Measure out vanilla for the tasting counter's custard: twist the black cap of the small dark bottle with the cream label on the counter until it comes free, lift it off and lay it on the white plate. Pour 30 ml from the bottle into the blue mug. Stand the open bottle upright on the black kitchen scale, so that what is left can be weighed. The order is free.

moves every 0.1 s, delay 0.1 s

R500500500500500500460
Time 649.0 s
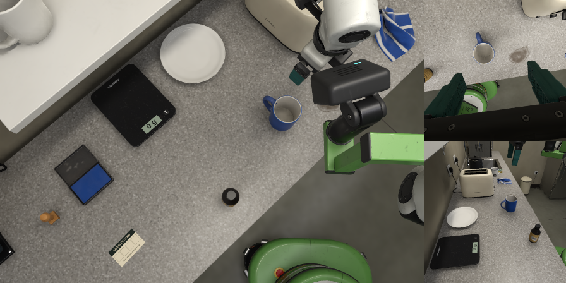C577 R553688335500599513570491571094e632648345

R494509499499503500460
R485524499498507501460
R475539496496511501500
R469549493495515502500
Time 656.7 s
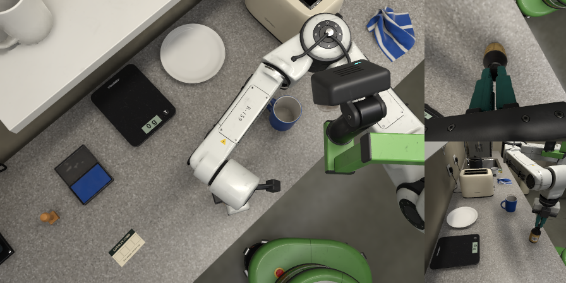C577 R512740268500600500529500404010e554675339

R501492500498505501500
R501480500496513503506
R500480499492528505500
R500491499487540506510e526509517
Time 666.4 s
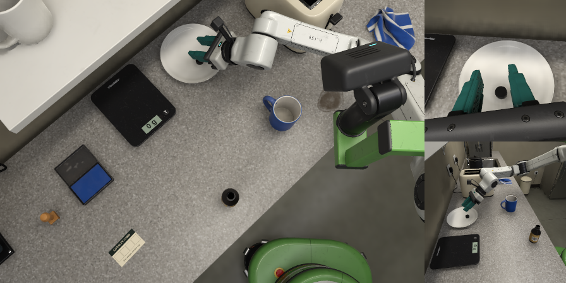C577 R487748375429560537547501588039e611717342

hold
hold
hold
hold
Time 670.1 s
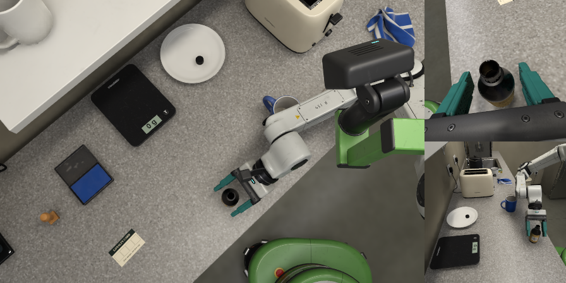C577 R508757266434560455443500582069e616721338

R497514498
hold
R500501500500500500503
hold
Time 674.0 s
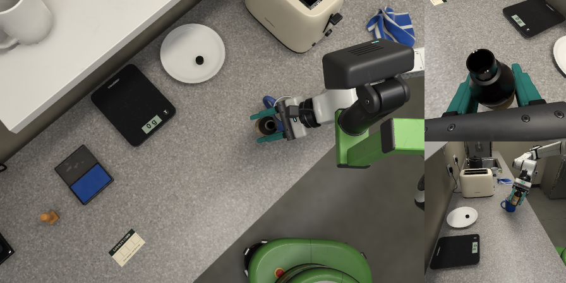C577 R529734313421560494472473592049e656696337

R524499552523498499500
R523500548522498498500
R521501542520498497500
R517500533517499497500
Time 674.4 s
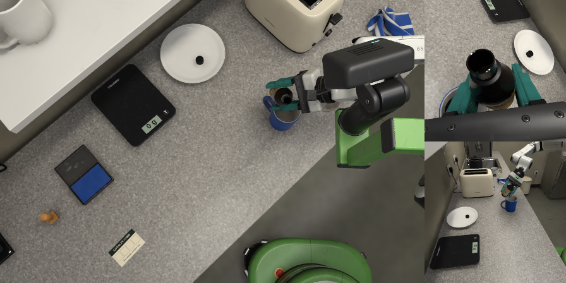C577 R539733335421560511470445578049e666681334

R512500525513499497500e504482499
R507500515e501489500
R502499505502500499500
R501499500
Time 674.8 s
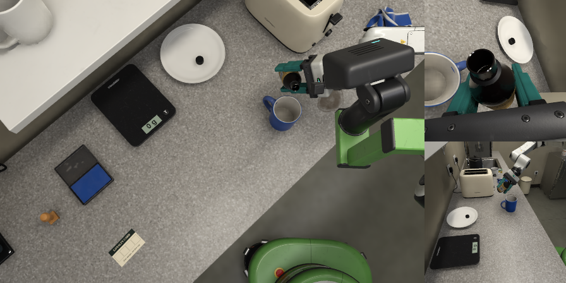C577 R544734346423560521466433566049e668674333

hold
hold
hold
hold
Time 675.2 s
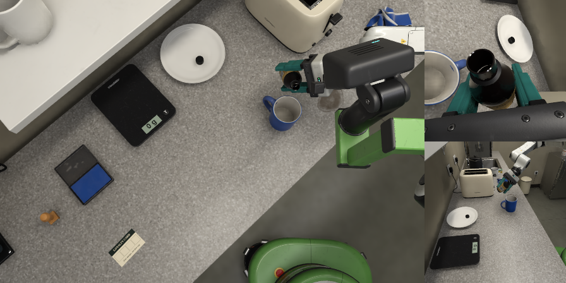C577 R544734346423560522466433566049e669674333

hold
hold
hold
hold
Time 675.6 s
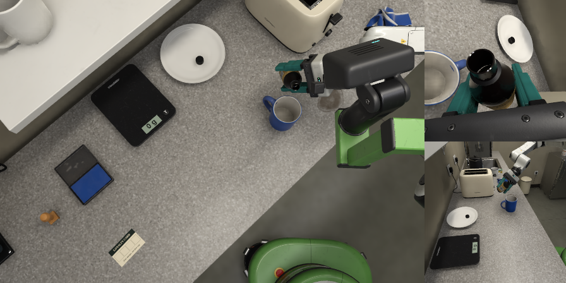C577 R544734346423560522466433566049e669674333

R498504501507494498500
R496509502514488496500
R494512502519485494500
R493512502522484494500
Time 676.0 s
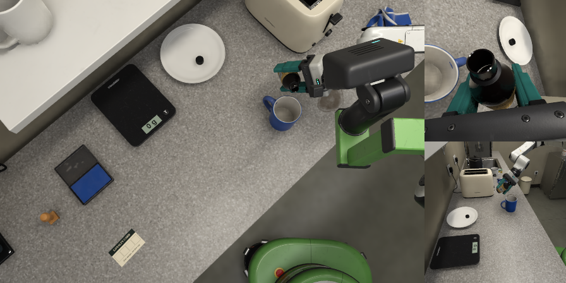C577 R543736346423560521459428556049e667672335

R492512501523482494500
R492510501523482494500
R492506500522483493500
R492501499520484494500
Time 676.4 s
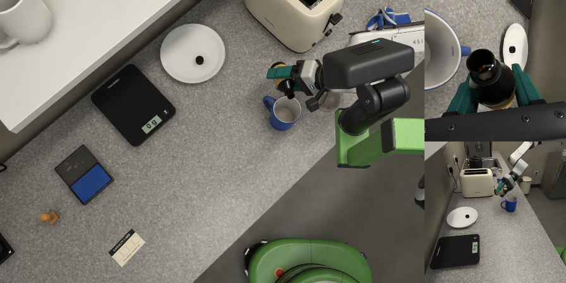C577 R540740347423560521445420523049e660670340

R492498499518486495500
R493497498515488496500e492495506
R495497498512491496500
R497497499509494497500
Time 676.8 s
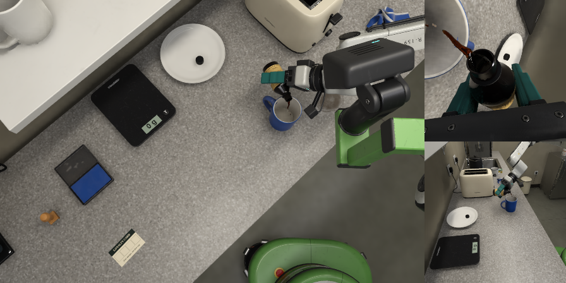C577 R537741347423560521437424484049e655666343

R498498499505497499500
hold
hold
hold
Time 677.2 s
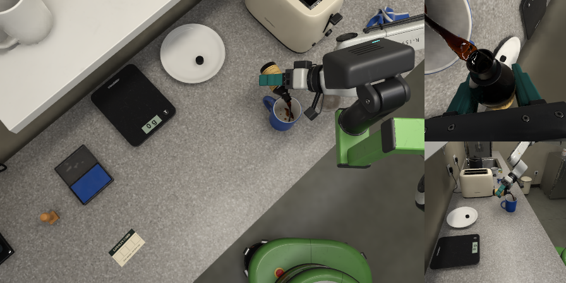C577 R536741346423560522436428474049e653666344

hold
hold
hold
hold
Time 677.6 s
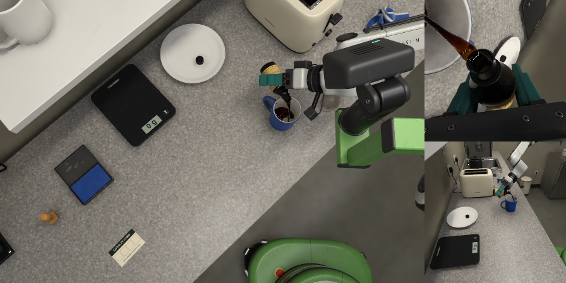C577 R536741346423560522436427475049e653666344

hold
hold
hold
hold
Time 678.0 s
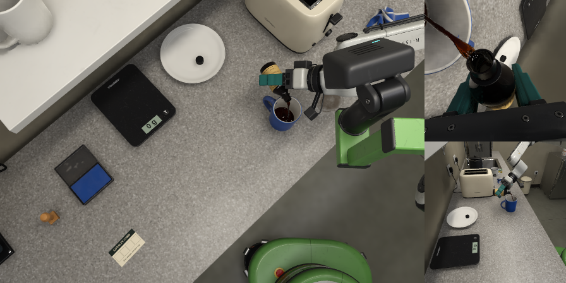C577 R536741346423560522436427475049e653666344

hold
hold
hold
R501499500499500500500
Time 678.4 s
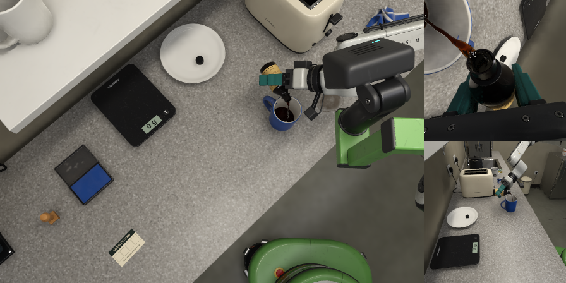C577 R536741346423560522436427475049e653666344

R503501501494504502500
R506502501488509503500
R508502501482515505500
R510499501477518506500
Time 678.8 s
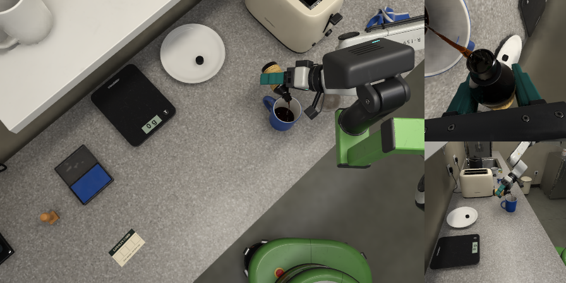C577 R537741347423560521436424485049e655667343

R511495500475519507500
R510490499475520508500
R509487498476519507500e518512485
R508486498477518507500e516507487
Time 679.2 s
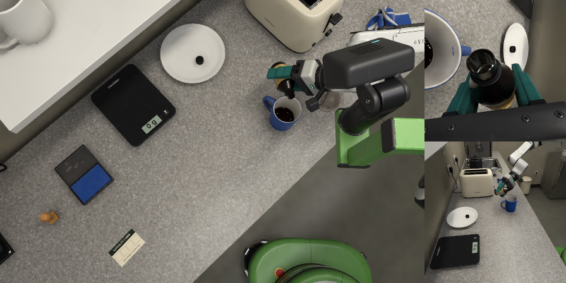C577 R541740347423561521444421523049e663674337

R506486498479516506500
R505488498483513505500
R503493498490508503500
R501497499
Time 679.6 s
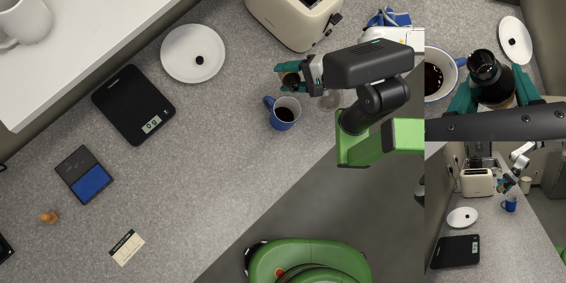C577 R544735346423560521462430560049e669676332

hold
hold
hold
hold
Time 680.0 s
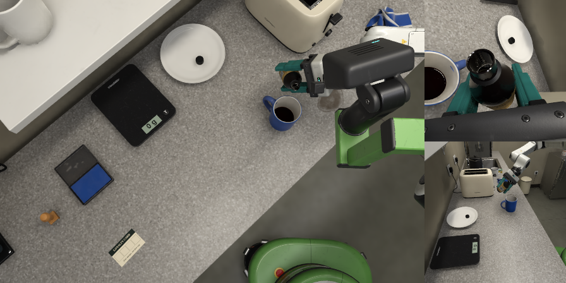C577 R544734346423560522466433566049e670678331

hold
R487499499495503501500
R473499498490506503500
R460499498486509504500
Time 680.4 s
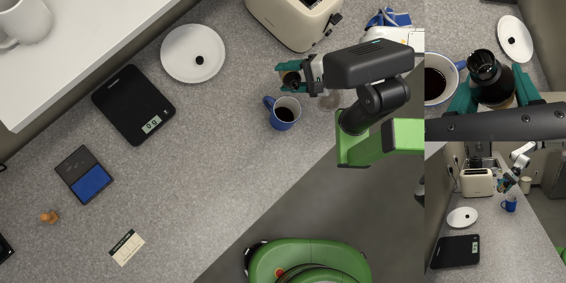C577 R543734346423560521467434568049e668679332

R454498498484512504500
R448498497482513505500
R445498497481513505500e446538515
R444500497481512505500e443531513
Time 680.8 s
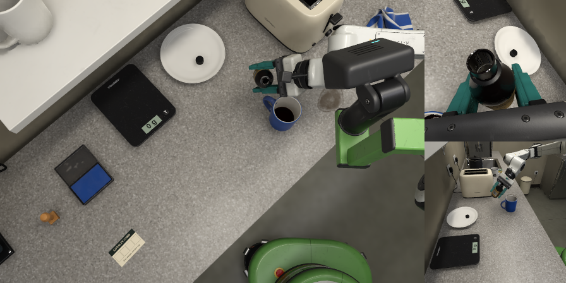C577 R524733345423560519483451585049e652697339

R443501497483511504500
R444503497486510503500
R444505497488508503500
R444507497490506503500
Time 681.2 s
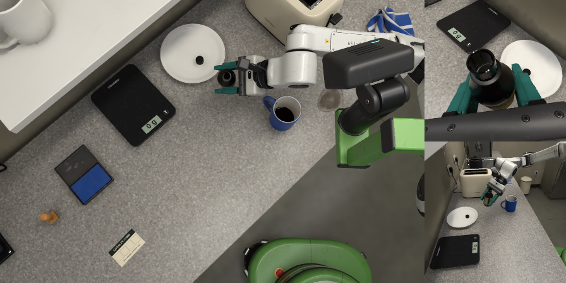C577 R500734344422561516500474596049e627708343

R444509498492504502500
R445510497494503502500
R445510497495503502500
R445510497494503502500
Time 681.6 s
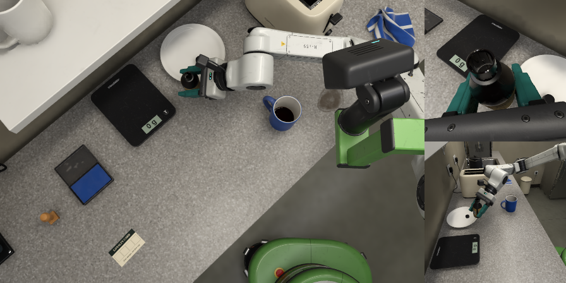C577 R476739343422561513507487599049e604713343

R444510498494503501500
R445510498495503501500
R446511498496502502500
R452514499497501502500
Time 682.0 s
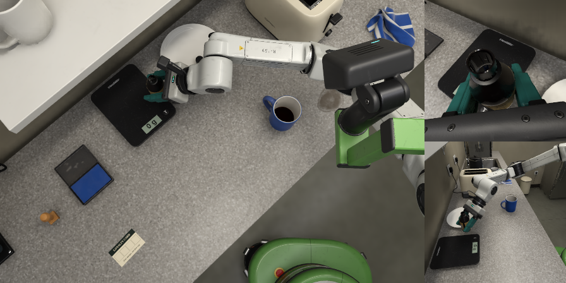C577 R453744341422561511511496599049e582712340

R458515499498500501500
R467514500
R476511500
R487506501
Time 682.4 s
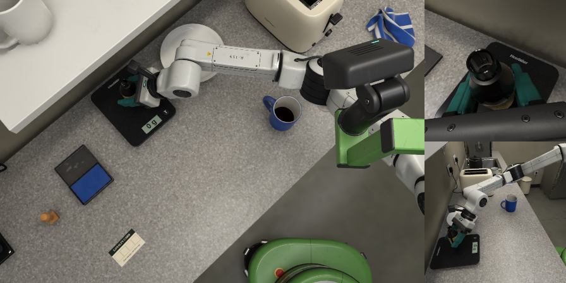C577 R435751340421561509511501599049e564710332

hold
hold
hold
hold
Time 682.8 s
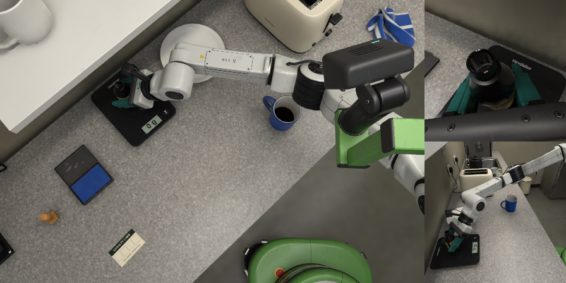C577 R432753341421561509512500599049e560709330

hold
hold
R500499501
hold
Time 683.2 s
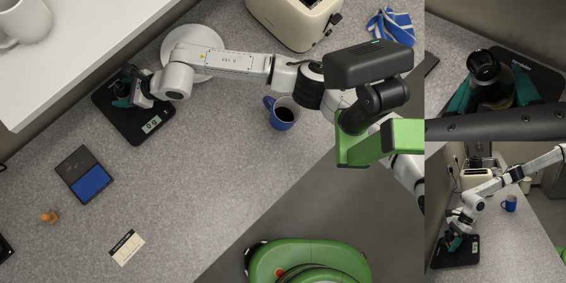C577 R432753341421560509512500599049e560709330

hold
hold
R500503500
R501508500
